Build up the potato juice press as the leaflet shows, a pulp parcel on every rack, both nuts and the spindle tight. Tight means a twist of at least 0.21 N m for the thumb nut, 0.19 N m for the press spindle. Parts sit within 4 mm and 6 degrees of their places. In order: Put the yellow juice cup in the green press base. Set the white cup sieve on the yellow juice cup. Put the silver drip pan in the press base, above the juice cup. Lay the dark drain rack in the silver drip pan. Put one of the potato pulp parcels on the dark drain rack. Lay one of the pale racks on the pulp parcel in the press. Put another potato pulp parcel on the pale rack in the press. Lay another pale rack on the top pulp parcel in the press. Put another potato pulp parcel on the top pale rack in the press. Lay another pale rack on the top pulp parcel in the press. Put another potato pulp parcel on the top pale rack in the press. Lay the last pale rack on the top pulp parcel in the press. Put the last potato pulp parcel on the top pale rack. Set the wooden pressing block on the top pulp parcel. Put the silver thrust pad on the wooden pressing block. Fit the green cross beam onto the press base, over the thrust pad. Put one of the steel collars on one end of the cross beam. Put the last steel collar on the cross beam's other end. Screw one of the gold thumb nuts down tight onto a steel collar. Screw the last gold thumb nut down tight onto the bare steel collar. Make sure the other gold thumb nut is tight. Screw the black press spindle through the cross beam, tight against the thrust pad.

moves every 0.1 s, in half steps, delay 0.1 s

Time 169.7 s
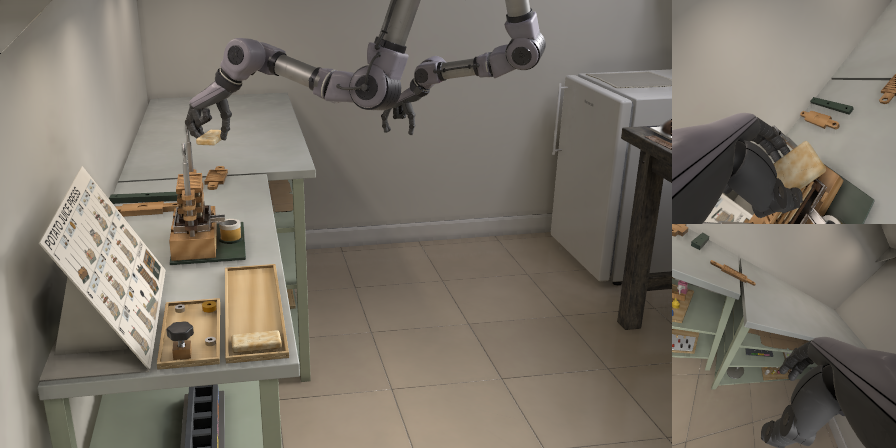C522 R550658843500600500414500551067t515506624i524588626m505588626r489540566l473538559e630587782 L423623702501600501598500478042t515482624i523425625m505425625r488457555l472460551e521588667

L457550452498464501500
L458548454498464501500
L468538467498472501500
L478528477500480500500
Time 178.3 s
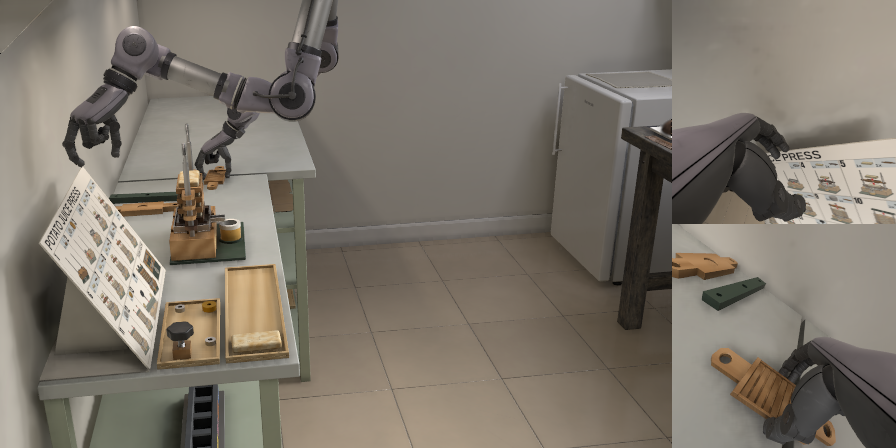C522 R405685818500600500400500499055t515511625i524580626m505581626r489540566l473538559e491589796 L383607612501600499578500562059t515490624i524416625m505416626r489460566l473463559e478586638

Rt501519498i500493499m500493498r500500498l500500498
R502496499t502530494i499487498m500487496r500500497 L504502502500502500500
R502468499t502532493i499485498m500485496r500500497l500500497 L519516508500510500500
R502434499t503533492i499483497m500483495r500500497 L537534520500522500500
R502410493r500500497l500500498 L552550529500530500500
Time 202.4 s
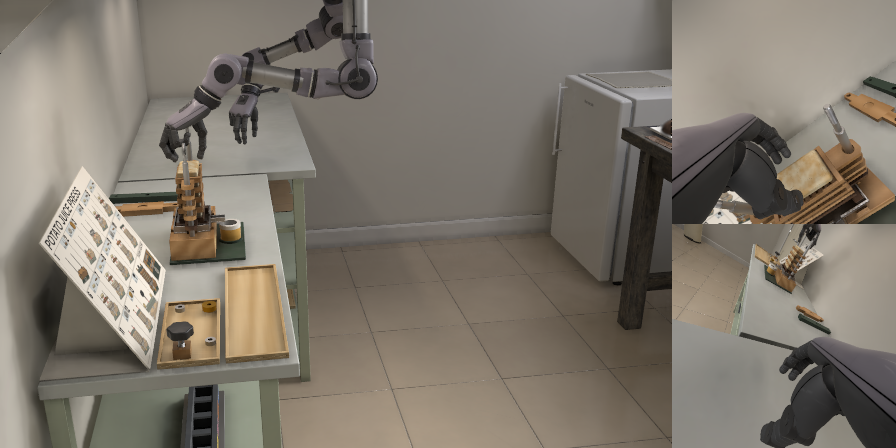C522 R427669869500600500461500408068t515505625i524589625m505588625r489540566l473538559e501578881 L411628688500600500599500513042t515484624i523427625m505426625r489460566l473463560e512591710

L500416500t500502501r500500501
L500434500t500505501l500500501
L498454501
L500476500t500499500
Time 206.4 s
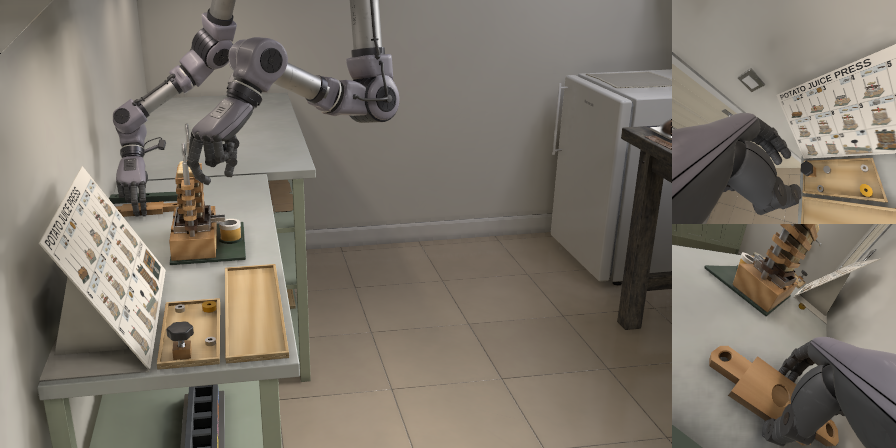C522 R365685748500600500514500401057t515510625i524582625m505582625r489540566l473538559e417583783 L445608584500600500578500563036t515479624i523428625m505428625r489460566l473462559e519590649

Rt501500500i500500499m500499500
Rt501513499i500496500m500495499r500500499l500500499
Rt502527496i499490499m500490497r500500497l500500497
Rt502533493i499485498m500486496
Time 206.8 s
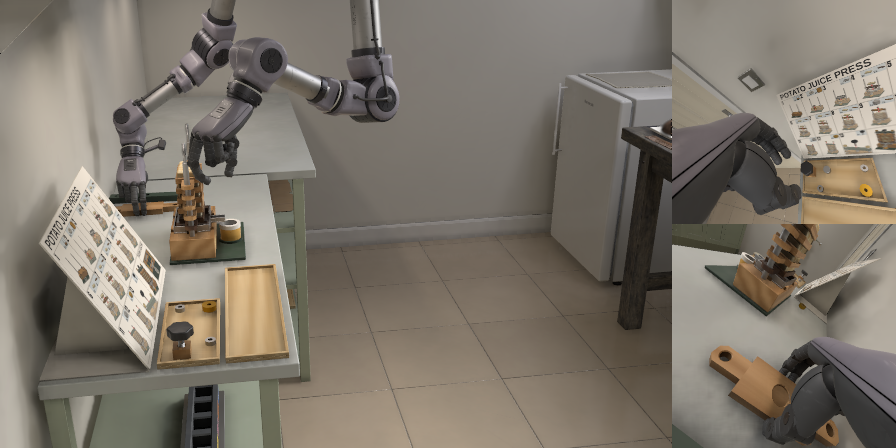C522 R365685748500600500514500401054t515511625i523580625m505580626r489540565l473538558e417583783 L445608584500600500578500563036t515479624i523428625m505428625r489460566l473462559e519590649

R500486500i499484498m500485496r500500497l500500498
R500460500t502533493i499482497m500482495r500500497l500500498
R505436506l500500498
R514420515r500500497l500500498
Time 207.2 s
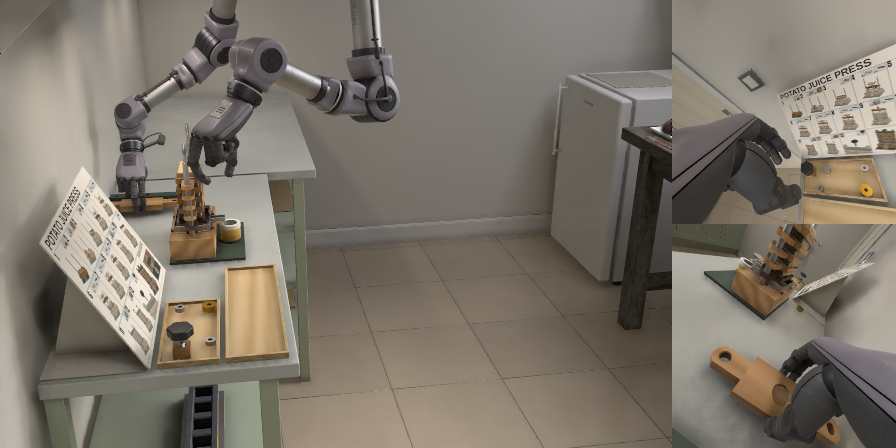C522 R365679748500600500514500401052t514512624i523579625m505580625r489540561l473538555e418582787 L445608584500600500578500563036t515479624i523428625m505428625r489460566l473462559e519590649

R529422526
R545434536t504533493m500483496r500501497l500501498
R556444545
R560450547
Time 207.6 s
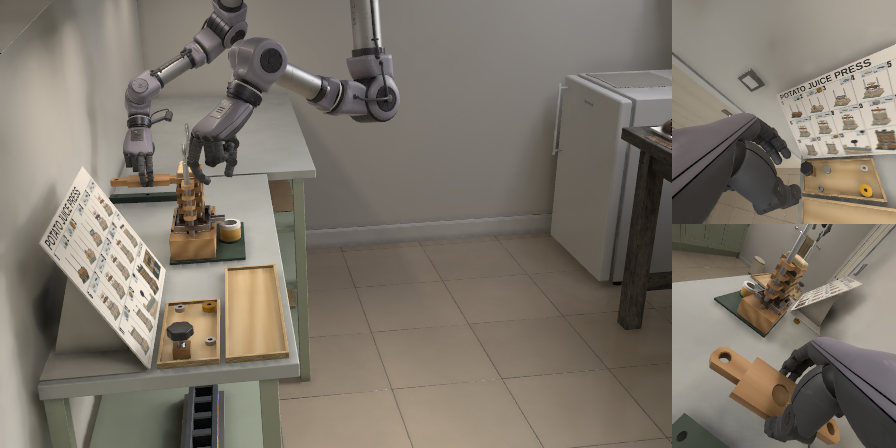C522 R372664754500600501514501401052t514512624i523579625m505579625r488541558l473538553e424572805 L445608584500600500578500563036t515479624i523428625m505428625r489460566l473462559e519590649

R554456542t504532493r500501498l500501499
R540468530
R523480518
R510492507
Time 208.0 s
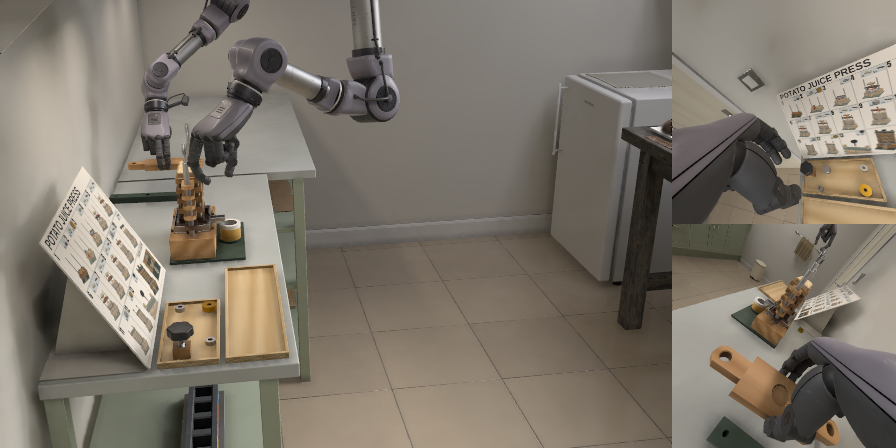C522 R382656762500600500514500401052t515512625i523579625m505579626r488542556l472539552e425556821 L445608584500600500578500563036t515479624i523428625m505428625r489460566l473462559e519590649

hold
hold
hold
B500502498
B500509492
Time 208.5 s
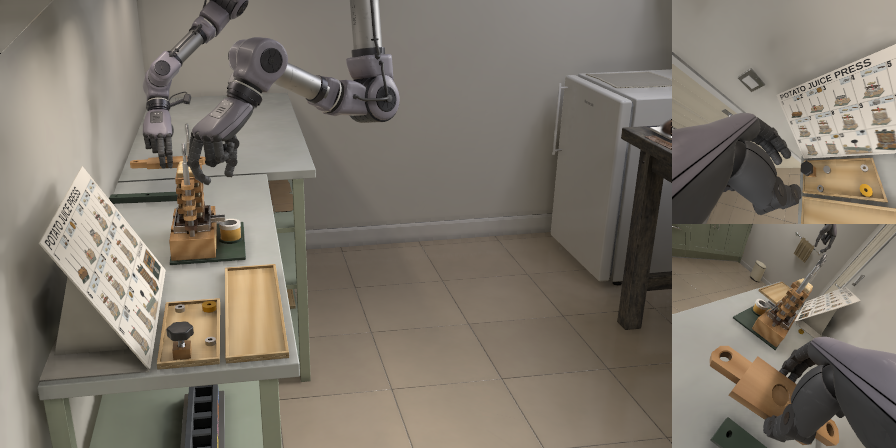C522 R382655762500600500514500401052t515512625i523579625m505579626r488542556l472539552e425554822 L445608584500600500578500563036t515479624i523428625m505428625r489460566l473462559e519590649

R500500500 B500520484
B500531475
B501541467
B502549460
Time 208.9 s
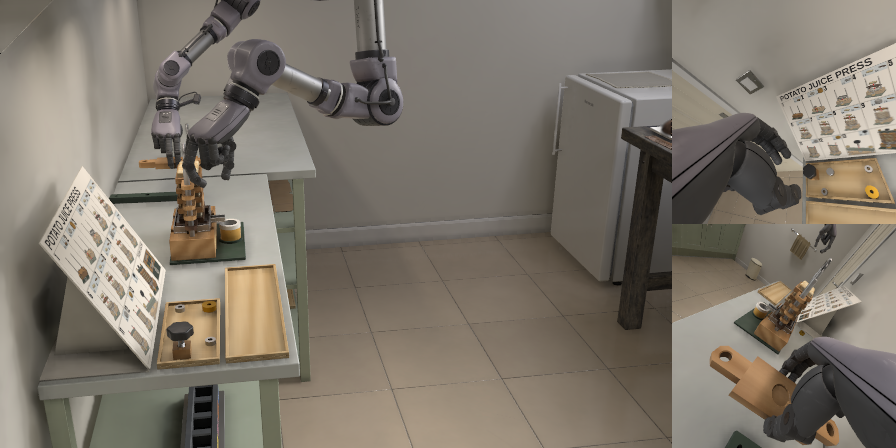C522 R391655760500600500509500400052t515512625i523579625m505579626r488542556l472539552e434554819 L444608579500600500581500559036t515479624i523428625m505428625r489460566l473462559e521590642

B502557454
B503564449
B503567447
B503570444
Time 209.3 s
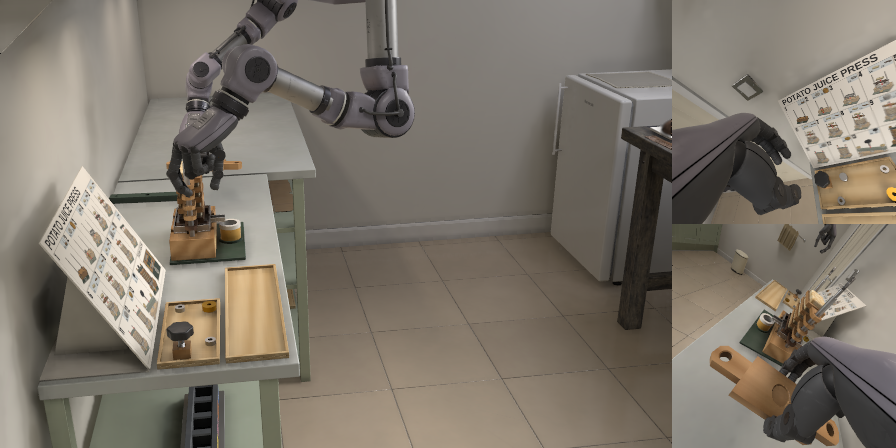C522 R412655753500600500495500400052t515512625i523579625m505579626r488542556l472539552e460554806 L440608566501600500588500547036t515479624i523428625m505428625r489460566l473462559e524590620

B503571442
B504569444
B504567445
B503563449
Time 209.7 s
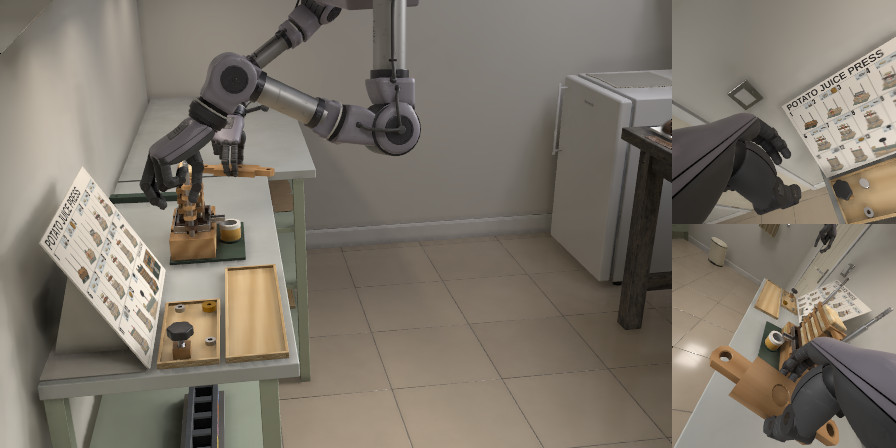C522 R435655740500600500479500402052t515512625i523579625m505579626r488542556l472539552e492554784 L432608551501600500595500532036t515479624i523428625m505428625r489460566l473462559e524590590

B502557454
B502550459
B501541466
B501532474
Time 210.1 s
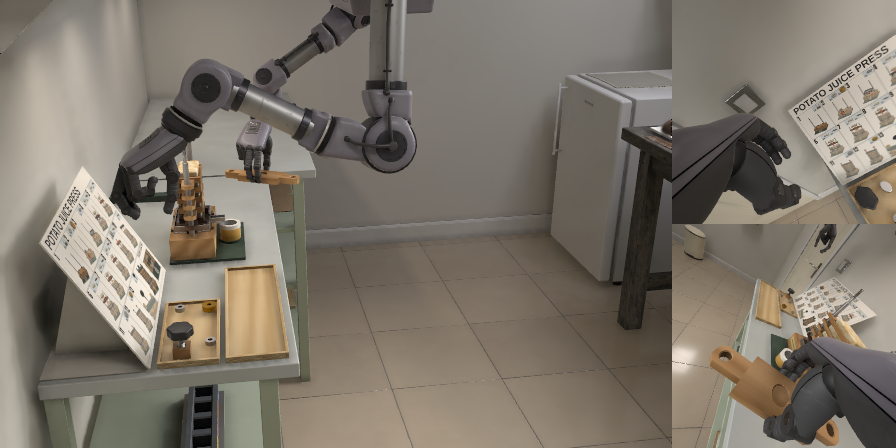C522 R452656727500600500466500406052t515512625i523579625m505579626r488542556l472539552e515554763 L424608540501600500598500519036t515479624i523428625m505428625r489460566l473462559e520590566

B500521483
B500510492
hold
hold
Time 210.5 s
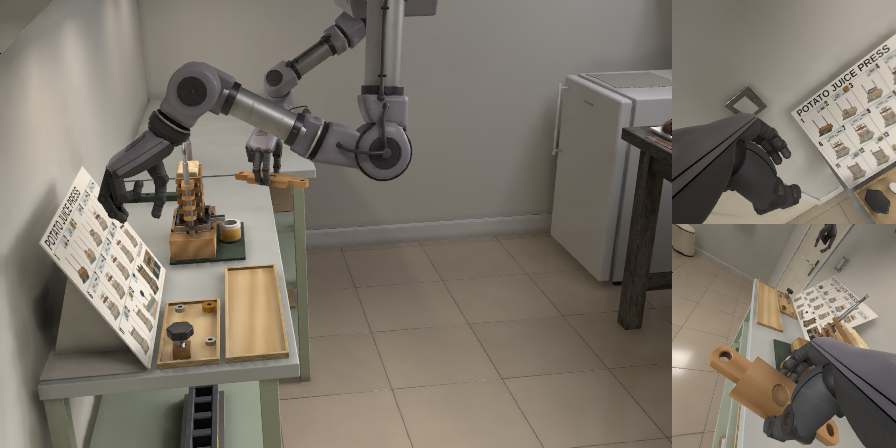C522 R457656722500600500462500407052t515512625i523579625m505579626r488542556l472539552e524554753 L421608536500600500599500515036t515479624i523428625m505428625r489460566l473462559e518590556

hold
hold
R486476485500512500500 L506522511500510500500
R472450469500524500500 L514544525500522500500
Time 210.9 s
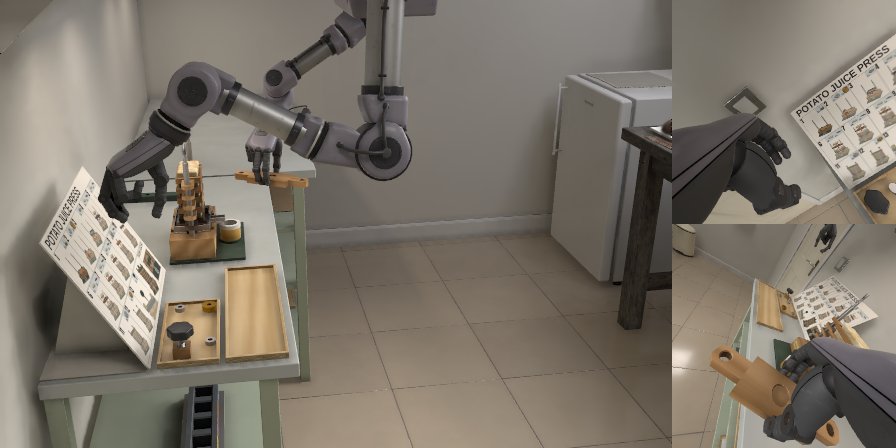C522 R457655722500600500462500408052t515512625i523579625m505579626r488542556l472539552e524554753 L421608537500600500599500515036t515479624i523428625m505428625r489460566l473462559e518590556

R462430456500532500500 L519564536500530500500
R457424450500536500500t502531493i499484497m500485496r500501500l500501499 L519570538500532500500
R454418445500540500500 L520574540500534500500
R452418446498540501500 L523576540501536502500
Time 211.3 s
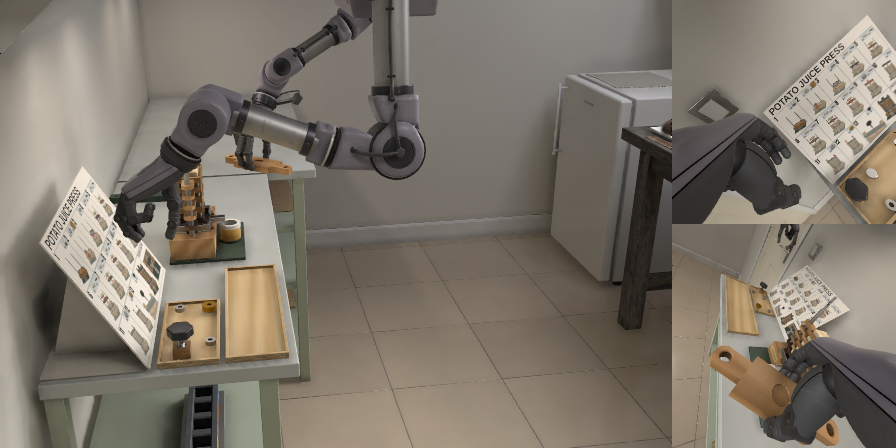C522 R448641713501600500441501419052t514512624i523579625m505579626r488543556l472540551e525550756 L425621544501600499600499493036t515479624i523428625m505428625r489460566l473462559e524591559

R453418448500540503500 L523574540501536502500
R454420449501540502500 L523574540500534500500
R453420448500540500500 L521574542500536500500
R449424448498540501500 L521576542500536500500
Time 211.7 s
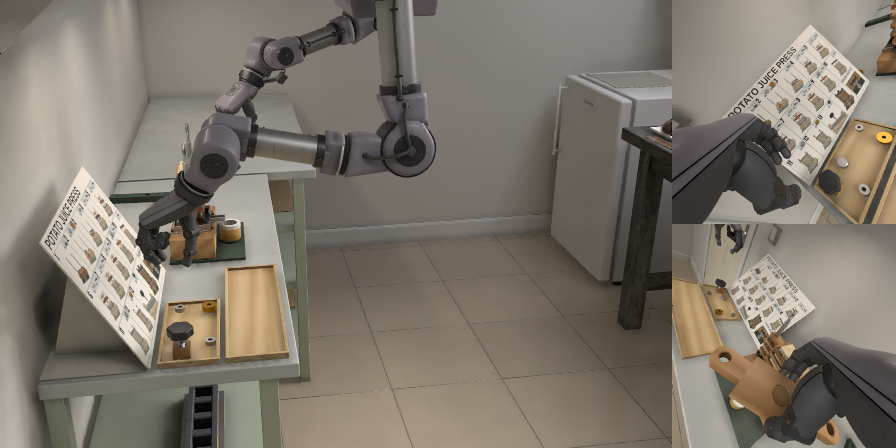C522 R439623702500600500421501439052t514512624i523579625m505579626r488543556l472540551e529554751 L430637553500600499595500468036t515479624i523428625m505428625r489460566l473462559e529591564

R444432452500540500500 L519572538501534502500
R439444458500540500500 L519568536501532502500
R430460463500538500500 L516552528500526500500
R422472469500536500500 L511538522502520499500
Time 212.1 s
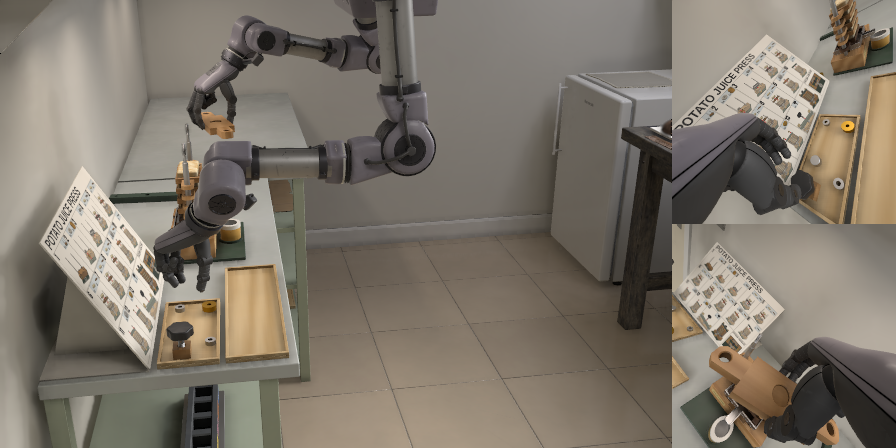C522 R427610693500600499406500465052t514512624i523579625m505579626r488543556l472540551e527577727 L434652560500600499584500446036t515479624i523428625m505428625r489460566l473462559e529591568

R422486476502532499500 L503518510
R432496483502526499500 L501506502
R460500490502516499500t504531494 L501502502500500500500
R485502496
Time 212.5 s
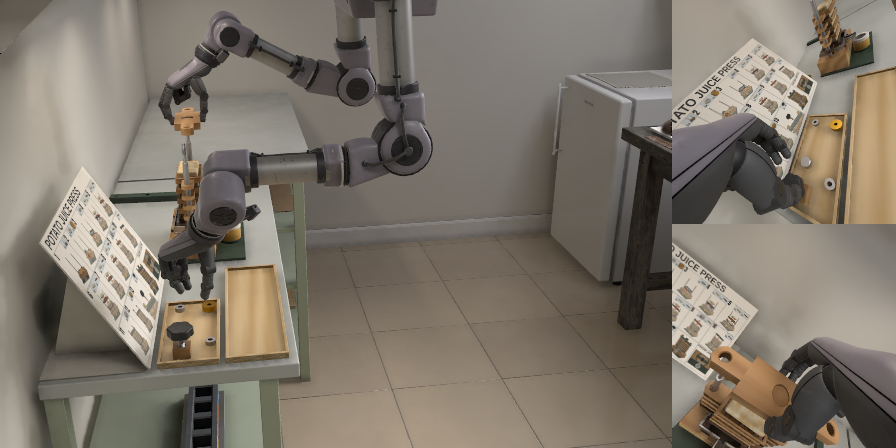C522 R412607688500600499401500486052t514512624i523579625m505579626r488543556l472540551e511591698 L435656562500600500580500440036t515479624i523428625m505428625r489460566l473462559e528591569

L501500502
hold
hold
hold
R500500500501500502500
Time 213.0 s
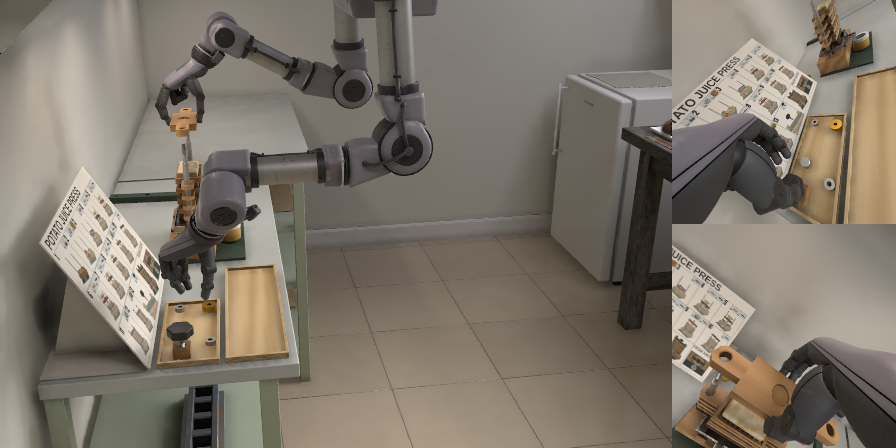C522 R411608688501600500401501487052t515512624i523579625m505579626r488543556l472540551e509591695 L435656563500600500580500440036t515479624i523428625m505428625r489460566l473462559e528591569

R498500501t503530494
hold
hold
R501500502
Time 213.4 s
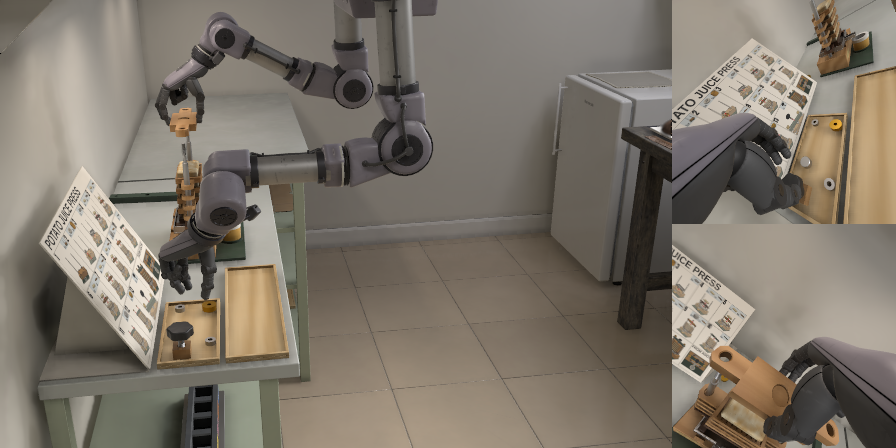C522 R411608688500600500401500487052t515512624i523579625m505579626r488543556l472540551e509591694 L435656563500600500580500440036t515479624i523428625m505428625r489460566l473462559e528591569

hold
R500512500
R498530501499500498500
R500546503
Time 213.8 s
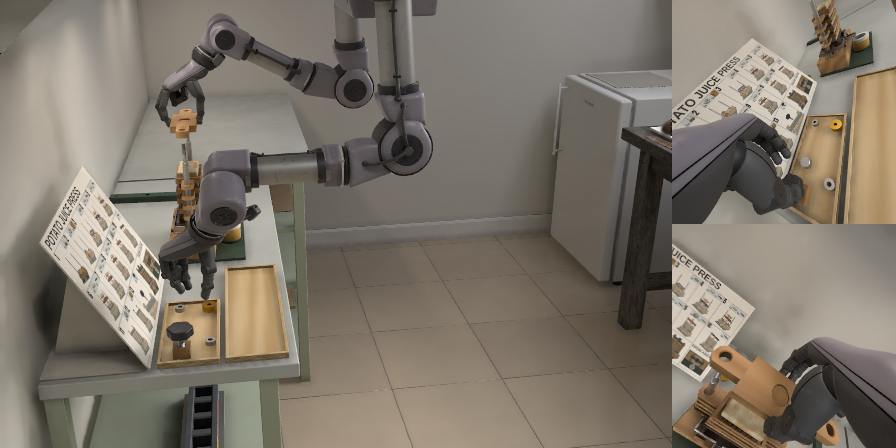C522 R411610688500600500401500487052t515512624i523579625m505579626r488543556l472540551e509591695 L435656563500600500580500440036t515479624i523428625m505428625r489460566l473462559e528591569

R500552503
R500552500
R502548499
R500540500
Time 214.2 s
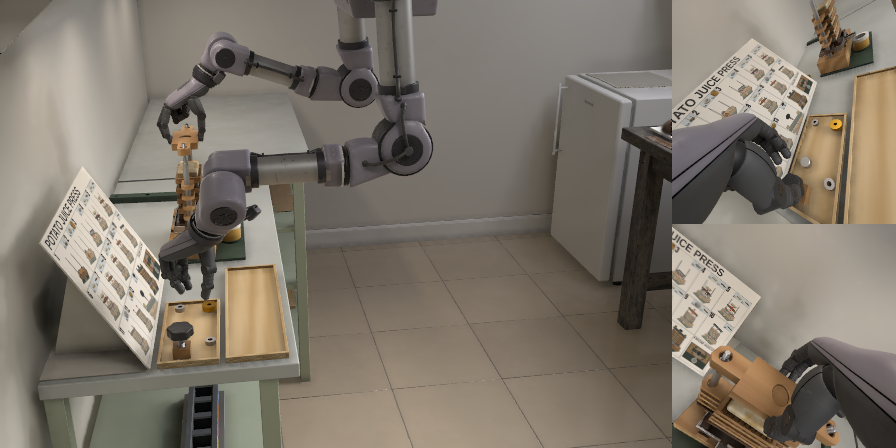C522 R411620688501600500401501487052t515512624i523579625m505579626r488543556l472540551e512591695 L435656563500600500580500440036t515479624i523428625m505428625r489460566l473462559e528591569

R500526500
R500514500
hold
R500500500
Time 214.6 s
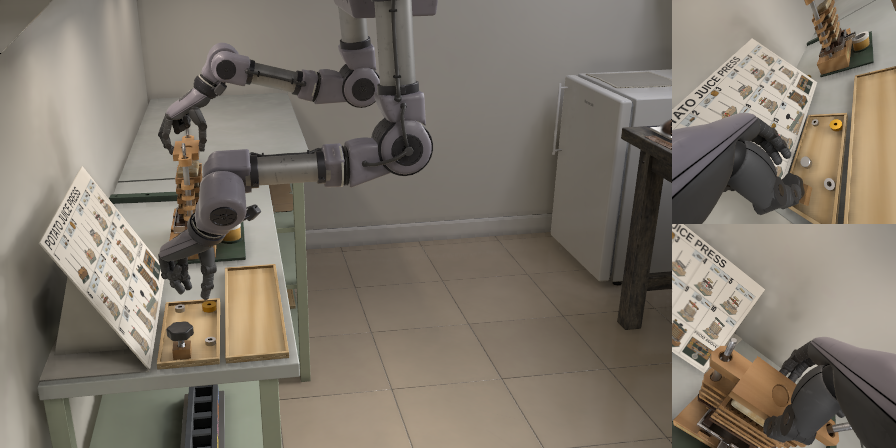C522 R411625688501600500401501487052t515512624i523579625m505579625r488543556l472540551e514591694 L435656563500600500580500440036t515479624i523428625m505428625r489460566l473462559e528591569

hold
hold
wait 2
R499498498
hold
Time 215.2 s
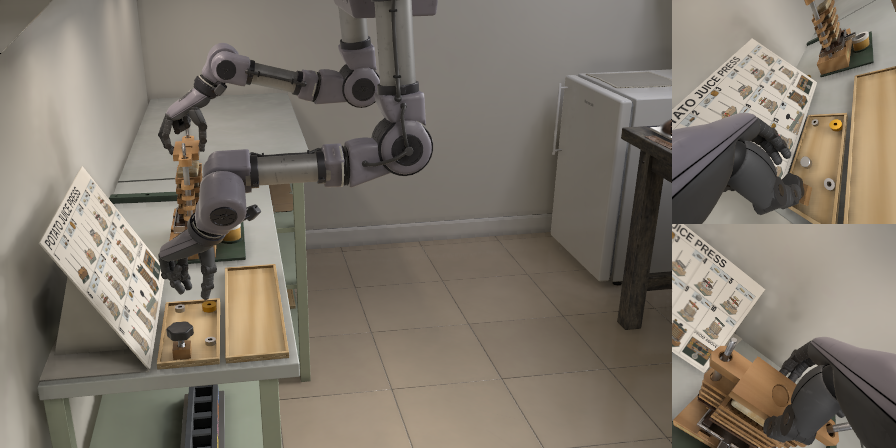C522 R411625688501600500401501487052t515512624i523579625m505579626r488543556l472540551e514591694 L435656563500600500580500440036t515479624i523428625m505428625r489460566l473462559e528591569

hold
hold
R500510500
R501522502
R501532502
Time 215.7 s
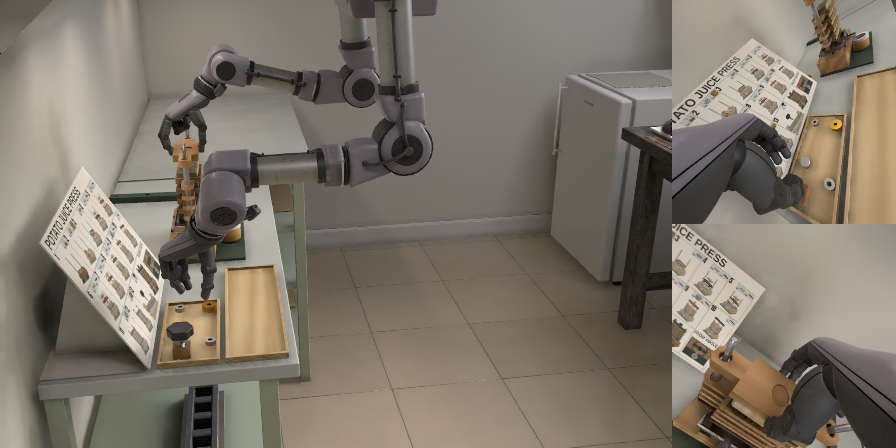C522 R411627688501600500401501487052t515512624i523579625m505579626r488543556l472540551e514591694 L435656563500600500580500440036t515479624i523428625m505428625r489460566l473462559e528591569

R500532500
R500524500
R500516500
hold
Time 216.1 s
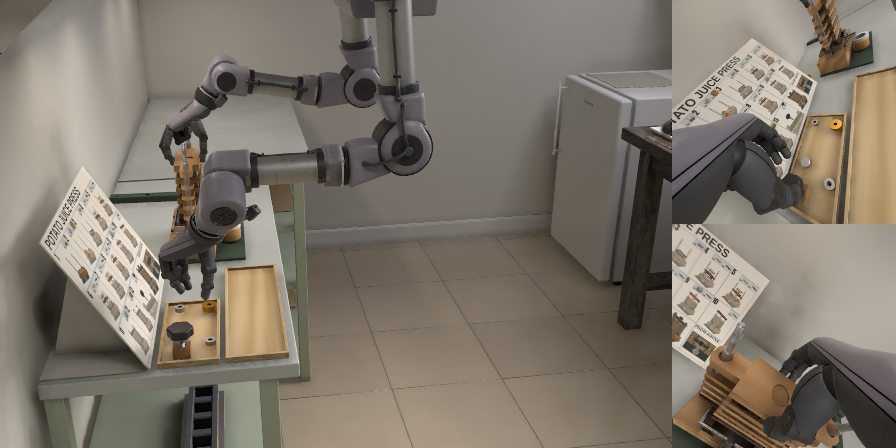C522 R411632688501600500401501487052t515512624i523579625m505579625r488543556l472540551e515591694 L435656563500600500580500440036t515479624i523428625m505428625r489460566l473462559e528591569

hold
R502500499
hold
R500500500
Rt503523496i499489498m500489497
Rt501508500i500496500m500496500
Rt500499500i500501500m500501500
hold
Ri500501500m500501500
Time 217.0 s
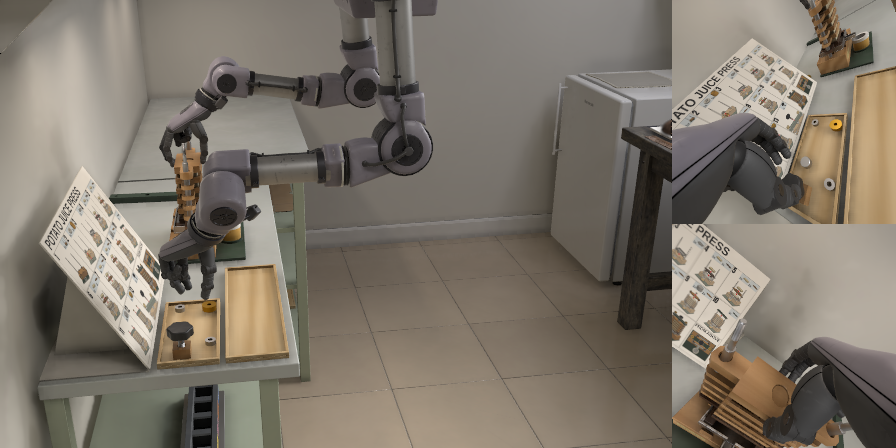C522 R411633688500600500401500487056t515510625i523580625m505580626r488543556l472540551e515591693 L435656563500600500580500440036t515479624i523428625m505428625r489460566l473462559e528591569

Rt500500499i500501500m500501500
Rt500498500i500503500m500503500
Rt500494500i501506500m500506500r500499503l500499502
Ri501507500m500507500r500498506l501498505
Rt500497500i500504500r500497507l501497506
Rt501500500r500498506l500499505
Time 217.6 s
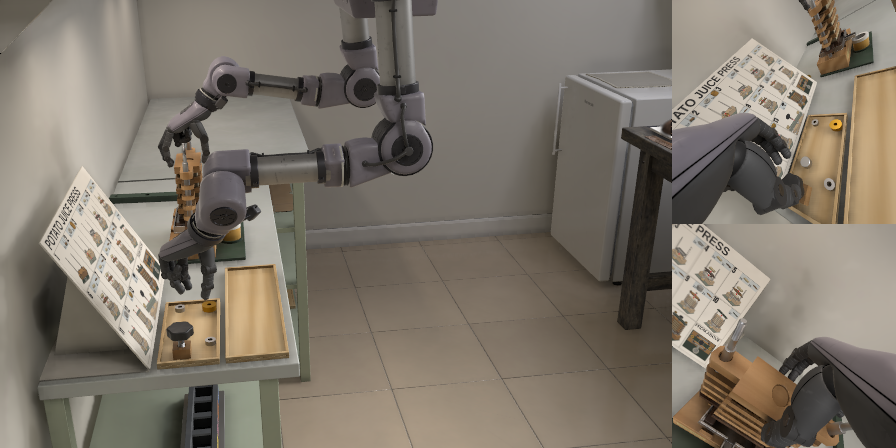C522 R411633688501600500401501487067t515505624i524587625m505587626r488542559l473539553e515591693 L435656563500600500580500440036t515479624i523428625m505428625r489460566l473462559e528591569

Rr500499504l500500504
Rt500501500
hold
Rr500500501
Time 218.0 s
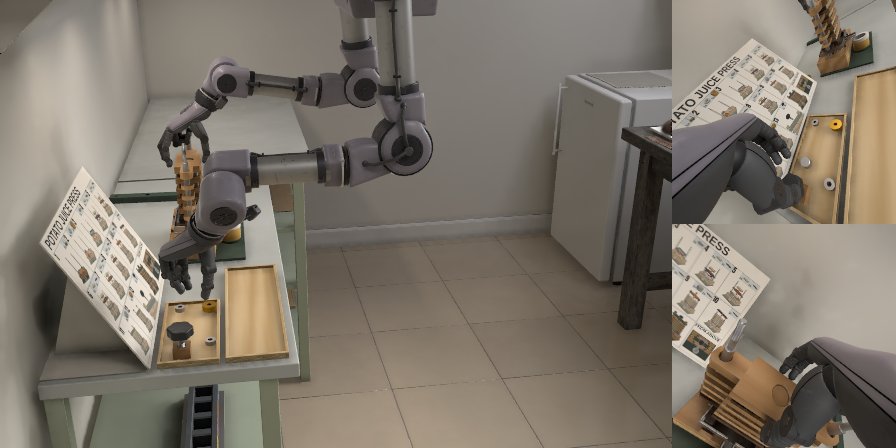C522 R411633688501600500401501487069t515505624i524588625m505589626r489540566l473538559e515591693 L435656563500600500580500440036t515479624i523428625m505428625r489460566l473462559e528591569

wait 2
R500478500 L487516512
R500452500t500502500i500498500m500498500 L470532527
R498432501t500506500i499495500m500495500 L457544540500502500500
R498426501t500509500i499492500m500492499 L454546539
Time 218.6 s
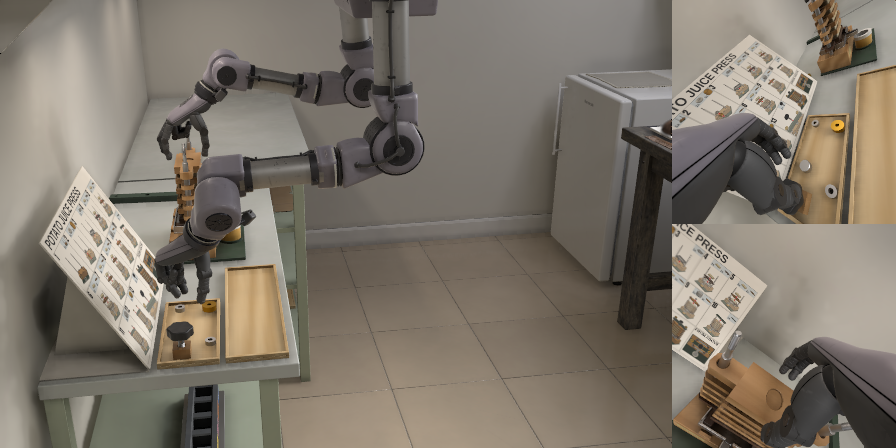C522 R411627688500600500401500487067t515506624i524587625m505588626r489540566l473538559e515591694 L431660566500600500580500440036t515479624i523428625m505428625r489460566l473462559e525592571

R500438500t500510500i500495500m500490499 L464540532
R500458500t500504500i500495500m500495500 L475528524
R502480499t500503500i500495500m500496500 L488514511
Rt500502500i500498500m500499500 L495504504
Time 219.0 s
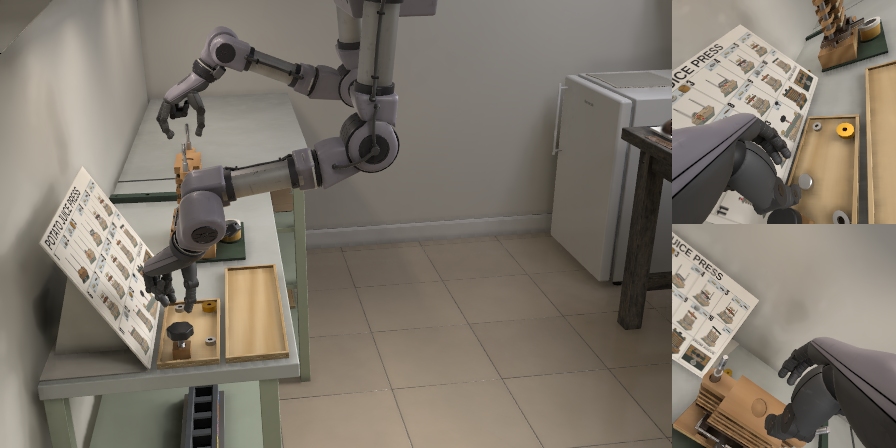C522 R411615688500600500401500487049t515515624i523579625m505578625r489540566l473538559e512591695 L424668572500600500580500440036t515479624i523428625m505428625r489460566l473462559e515592577

Rt501512499i500494500m500494499r500501498l500500498
Rt500501500i500499500m500499500r500501500l500499500
Rr500500501l500500501 L500504500t500498500i500501500m500501500
Rl500500501 L502526499t500497500
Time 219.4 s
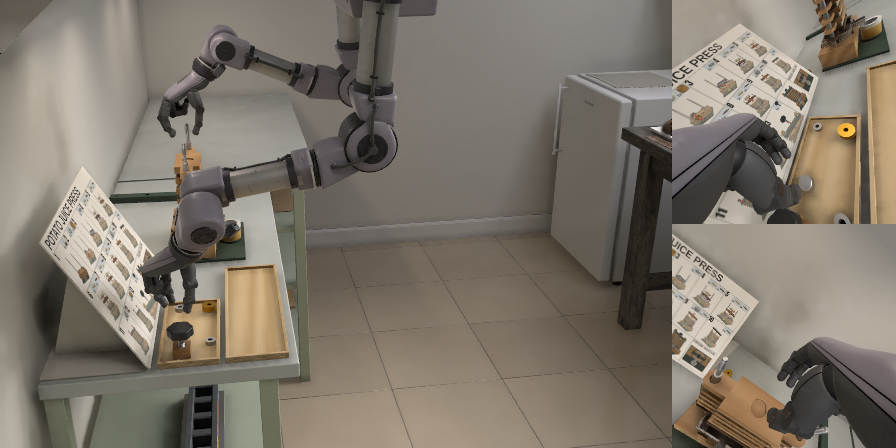C522 R411615688501600500401500487040t515520624i523575625m505575625r489541565l473537559e511591695 L424668572500600500580500440035t515479624i523428625m505428625r489460566l473462559e514592577

L502548499t500492498i500504499m500503499r500500498l500500499
L503556500t500499500i500501500m500500501r500501500l500501500
L503554500t500502500m500500501r500500501
L502542499t500504501r500500501l500500501
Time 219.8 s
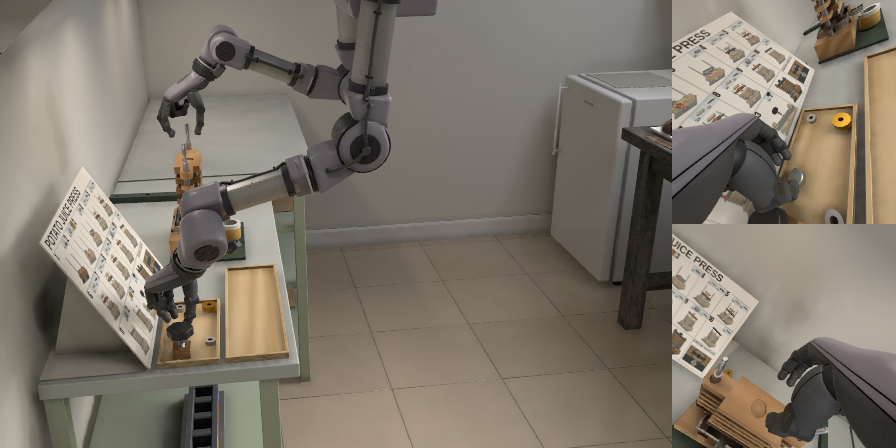C522 R411615688500600500401500487044t515517624i523576625m505576625r489540566l473538559e511591695 L424677572500600500580500440029t515474624i523430625m505429625r489460565l473463559e511592576

L500528500t500500501i500501500m500502499
L497516502t500495500i500505500m500505499
L498510504t500492500i499508500m500508500
Lt500494500i499510500m500510500
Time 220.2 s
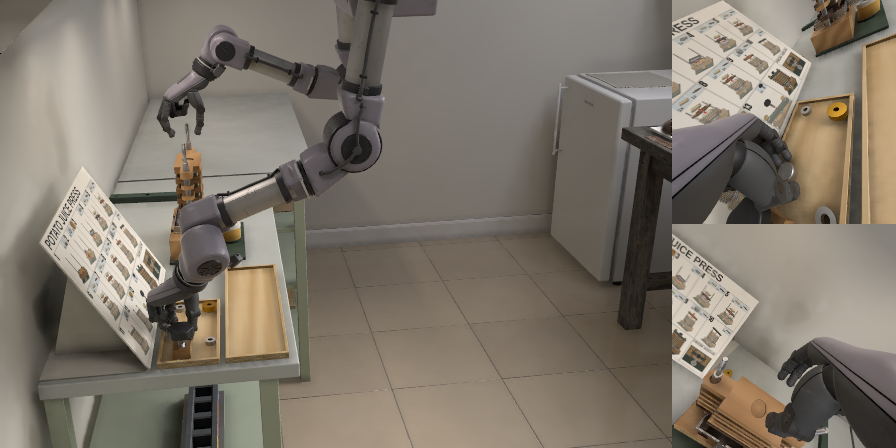C522 R411615688501600500401500487044t515517624i523576625m505576625r489540566l473538559e511591695 L424683572500600500580500440026t515473624i522433625m505432625r489460566l473462560e507591575

Lt500496500i500505500m500504500
Lt500495498i500502499m500502499l500500499
Lt502481494i500506497m500506497r500500498l500500498
R503502500 L500496500t503472489i499512495m500512494r500500497l500500497
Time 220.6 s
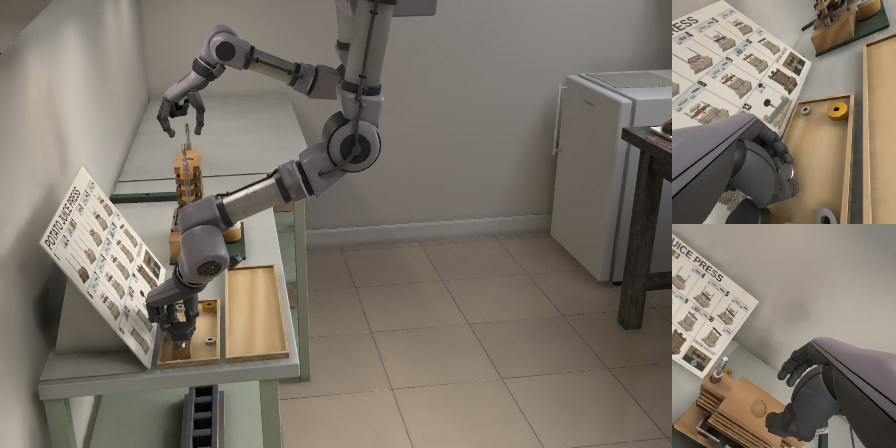C522 R411615688501600500401501487044t515517624i523576625m505576625r489540566l473538559e511591695 L424683573500600500580500440019t515471624i522438625m505436626r489460566l473462559e507591575

R516510498500490500500 L500470500t503470488i499515495m500514494r500500497
R534520492500478500500 L500440500500502500500i499515495m500515493r500500497l500500498
R550530490500468500500 L510418503t503475490i499513496m500514494r500500497l500500498
R556534488498464501500 L518408501500506500500t503473489i499514495r500500497l500500498
